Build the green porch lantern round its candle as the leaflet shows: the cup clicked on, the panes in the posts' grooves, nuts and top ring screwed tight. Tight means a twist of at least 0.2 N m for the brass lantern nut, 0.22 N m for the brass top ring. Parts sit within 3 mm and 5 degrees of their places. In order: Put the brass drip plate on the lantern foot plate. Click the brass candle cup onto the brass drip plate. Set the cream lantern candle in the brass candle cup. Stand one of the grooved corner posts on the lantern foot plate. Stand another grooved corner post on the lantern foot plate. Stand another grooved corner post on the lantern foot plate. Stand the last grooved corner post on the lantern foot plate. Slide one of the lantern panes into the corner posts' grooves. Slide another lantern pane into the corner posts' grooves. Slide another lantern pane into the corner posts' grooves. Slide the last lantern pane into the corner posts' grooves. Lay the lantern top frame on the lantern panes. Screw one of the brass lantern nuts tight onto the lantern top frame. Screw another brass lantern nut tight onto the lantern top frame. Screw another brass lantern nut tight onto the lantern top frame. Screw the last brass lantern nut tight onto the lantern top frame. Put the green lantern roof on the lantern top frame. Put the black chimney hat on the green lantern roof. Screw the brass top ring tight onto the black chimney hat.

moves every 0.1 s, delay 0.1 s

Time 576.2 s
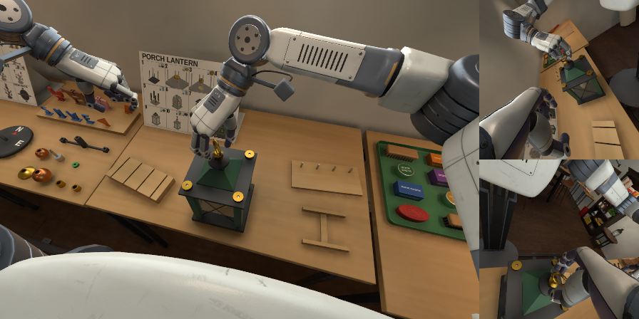C555 R487594322501600500411501454030t516524624i524569625m507569625r490541566l478539559e580545304 L426586346500600500400500499037t515489613i515418613m506457574r490460566l478461560e365550279 E514555

R496499499500552501500t499503500i500495500m500495500e528460485
R497499499500545501500t499503500i500496500m500496500e513448486
R498498499500538501500i500499500m500499500
R499499500500534501500t501511497i499495498m499496498r500500498l501501499
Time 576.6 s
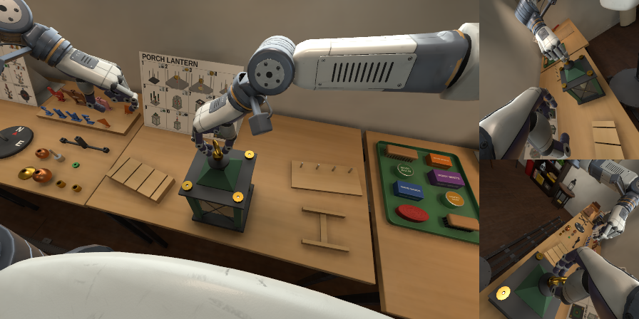C555 R486594322500600499401500512020t515529624i524563625m507564625r490541566l478539559e587533299 L426587346500600500400500499037t515489613i515418613m506457574r490460566l478461560e365551279 E514555

R499500500500532501500t501503499i500499500m500498500r500499500l501500500
R499500500500532500500t501508498i500496499m500495499r500500498l500501499e483465491
R498500500500532500500t501507498i500497500m500495499r500500497l500500497e489490499
R498500501500533500500t501508498i499496499e495513508
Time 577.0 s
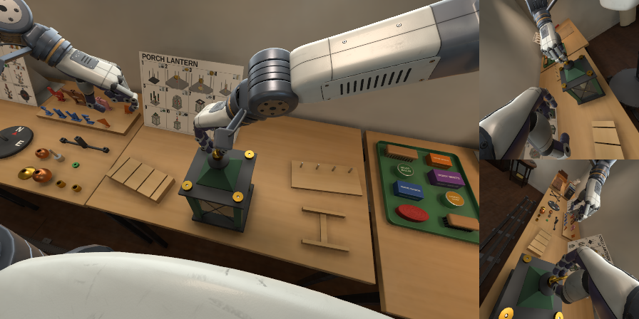C555 R486594322500600500420500559009t514535623i523559624m506561625r490541564l479540558e582515295 L426587346500600500400500499037t515489613i515418613m506457574r490460566l478461560e366551279 E514555

R499500502500541500500m500496498r500500497l501501498e490523514
R499500502499550500500t501502500i500499500m500498499r500500497l501501498
R499500502500555500500t501498501i500501501m500499500l501501498
R498500502500555500500t500496502i501502501m499500501r500500497l500500498e455508513
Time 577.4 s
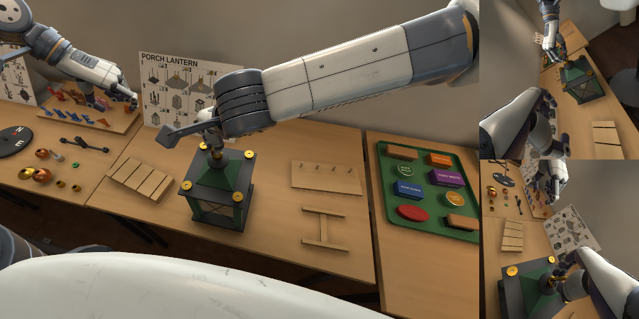C555 R485594323499600499463500593003t515540622i523557624m507560624r490541561l479540555e576520299 L426587346500600500400500499037t515489613i515418613m506457574r490460566l478461560e365550278 E514555

R499500502500556500500t500495501m499501500r500501498l500501498e458534518
R501500502499556500500t501497501i501503500m500501500r500501499l499500500e458543517
R502501502498556499500t502497501r500501501l500500502
R501501501499551499500r500500502l500500502e459509502
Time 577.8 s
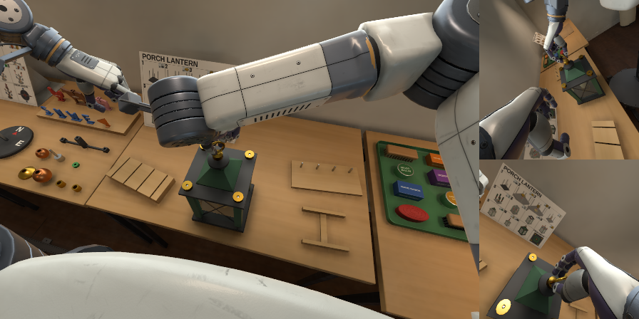C555 R485594324498600500550501587011t514534624i524560625m507561625r490541559l478541554e555532306 L426587346500600500400500499037t515489613i515418613m506457574r490460566l478461560e365550278 E514555

R499501499500516499500t501495501i500504501m500504501l500500502
R499500498500475499500t501486501i500513501m500513501r500499504l500500502
R500500498500450500500t501480501i500519501m500518501r500499505e541502500
R502500498500445500500t500483500i500516500m500516500r500499505l500500502e552519501
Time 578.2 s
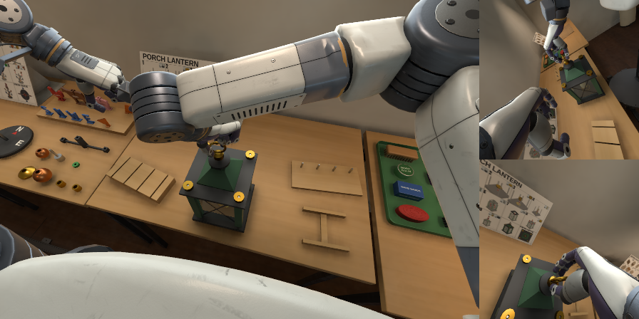C555 R485594324500600500545500589028t515526625i524569626m507569626r490541562l478541556e554531306 L426587346500600500400500499037t515489613i515418613m506457574r490460566l478461560e366551279 E514555

R501501498500444500500r500500502e555528499
R500501498500444500500r500500501
R500500498500444501500l501499502
R501499498500444501500
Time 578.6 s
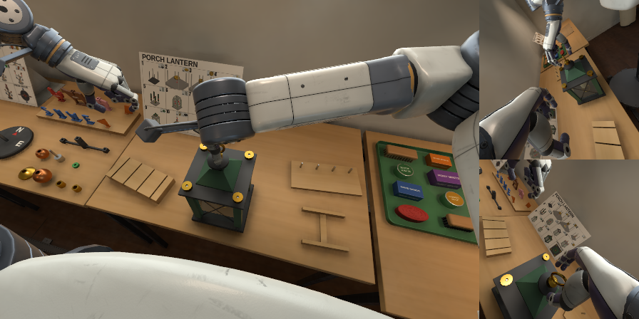C555 R485595323500600500468500595053t515513625i524581626m507582625r490540566l478541558e574539305 L426587346500600500400500499037t515489613i515418613m506457574r490460566l478461560e365550278 E514555

R502500498500448501500e536509488
R502500499500452501500
R501500500500455502500
R500499500499457502500
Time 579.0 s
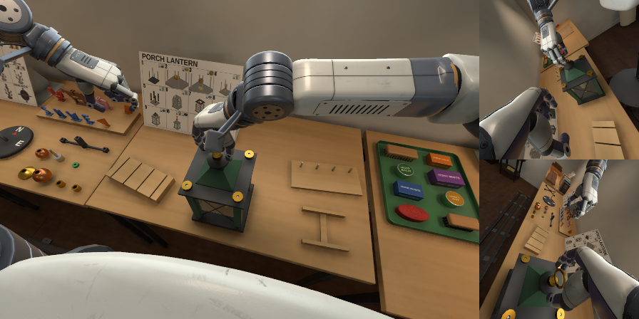C555 R486594322501600500413501550054t515512625i524581626m507582625r490540566l479540559e588543300 L426587346500600500400500499037t515489613i515418613m506457574r490460566l478461560e365550279 E514555

R501499500499457501500e498517502 Le500500499
R501500500500456501500
R501500501500454501500
R501500501500451500500e472517510
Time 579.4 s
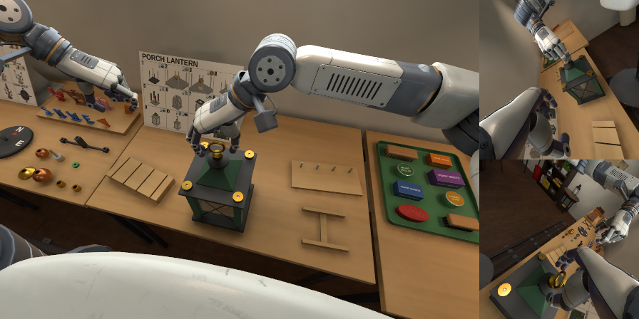C555 R486594322500600500401500490054t515512625i524581626m507582625r490540566l479540559e588550301 L426587346500600500400500499037t515489613i515418613m506457574r490460566l478461560e365550279 E514555

R501500501500447500500
R501500502501446500500
R501501501501445500500e451492511
R500500501500468500500t500512500i500488500m500488500e472479506
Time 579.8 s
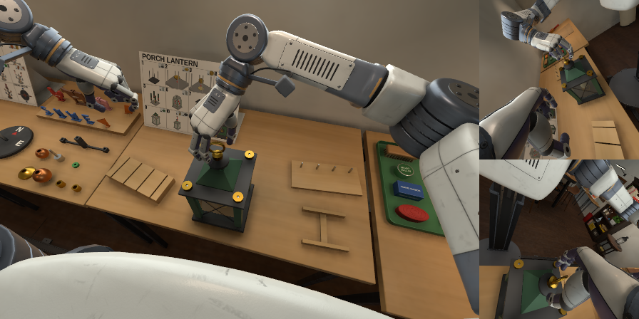C555 R487594322499600500434499425054t515512625i524581626m507582625r490540566l479540559e574556305 L426587346500600500400500499037t515489613i515418613m506457574r490460566l478461560e365551279 E514555

R500499500500510499500
R501500499500542499500t500512500i500487500m500488500e540490492
R502500499500554500500t500511500m500492500
R500499499500555500500t500504500i500494500e544479486
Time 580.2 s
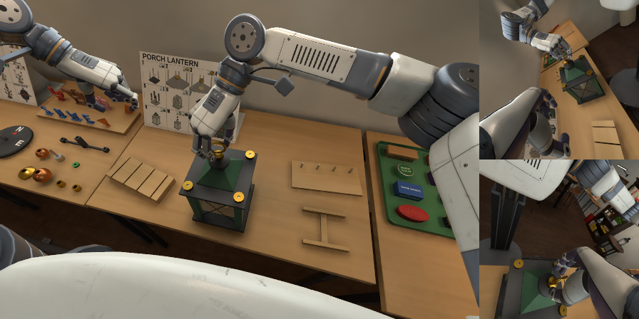C555 R487595322500600500416500446027t514525625i524567626m507569626r490540566l479540559e579549304 L426587346500600500400500499037t515489613i515418613m506457574r490460566l478461560e365551278 E514555

R498500499500552500500t501500499i500498499m500498499e534469486
R496499500500548500500t502510497i499494498m499493497r500500499l500500499e522454486
R497499500500543501500t503522492i498489496m499488494r500500497l500500497e511451487
R499499500500538501500t503525491i498489496m499488495
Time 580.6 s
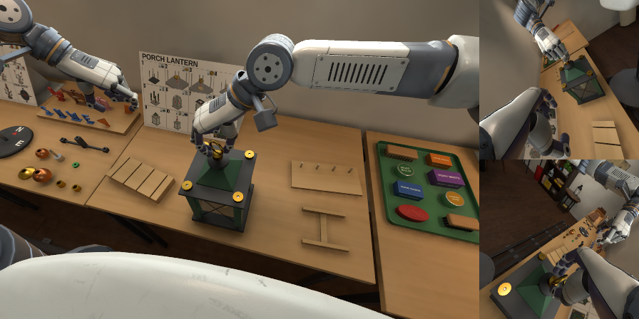C555 R486594322500600500400500504019t515529624i523562624m506565625r490540566l479540559e587538300 L426587346500600500400500499037t515489613i515418613m506457574r490460566l478461560e365550279 E514555

R499500499500535501500t502513496i499494499m500493498r500500497
R499500500500534500500t501502501i500499501m500498501r500500497l501501498e491470494
R498499500500534500500l501501498e492497502
R497500501500534500500m500499501r500500497l501501498e495519509
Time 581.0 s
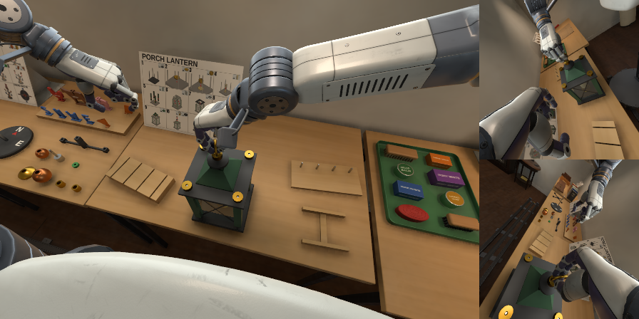C555 R486594322500600499414500552000t515543620i522555623m506556622r491540562l479540556e585521297 L426587346500600500400500499037t515489613i515418613m506457574r490460566l478461560e365551279 E514555

R498500502500540500500t501501500i500501500m500500501r500500497l500500498e487522512
R498500502500549500500t501499501i501503501m500501501l500500498
R498500502500554500500t501497501m500503501r499501497l500500498
R498500503500556499500t501495502i501504501m500504502
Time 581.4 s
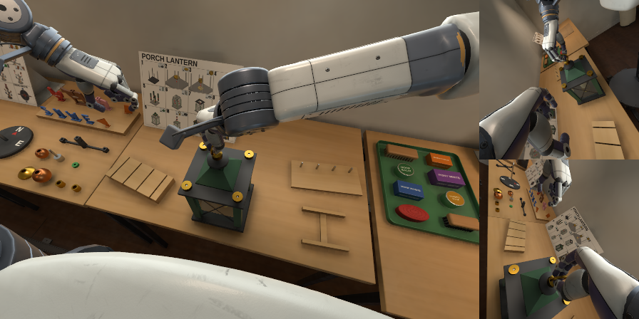C555 R485594323498600499468500595000t514541622i523557624m506556623r490540558l479541553e575526302 L426587346500600500400500499037t515489613i515418613m506457574r490460566l478461560e365551279 E514555

R499500504500557499500t501495502m500504502r499502500e452522515
R501500503500557499500t501495502i500503501m500505502l500500501e452532514
R502502502499557499500r500501503l500500502e451518507
R502502502499554499500t502497500r500500502l500500502
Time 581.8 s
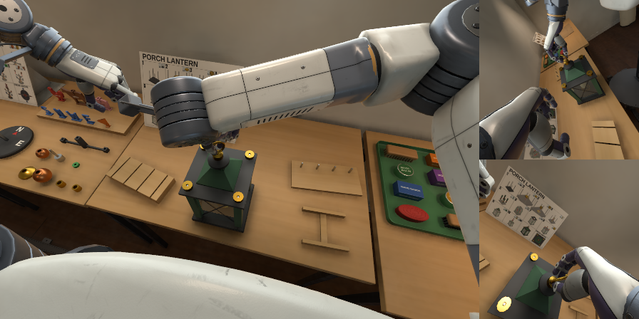C555 R485594324498600500546501589008t513536624i523561625m506557623r490542559l478541553e556533306 L426587346500600500400500499037t515489613i515418613m506457574r490460566l478461560e365551278 E514555

R501501500499524498500t502495500i500503500m500507502r500500502
R501501499499482499500t502487501i501511501m500515503r500500502l500500502
R502501499500454500500t502480501i501518500m500516502r500501504l501498504
R502500498500446500500t500482501i500517500m500518501e547506499
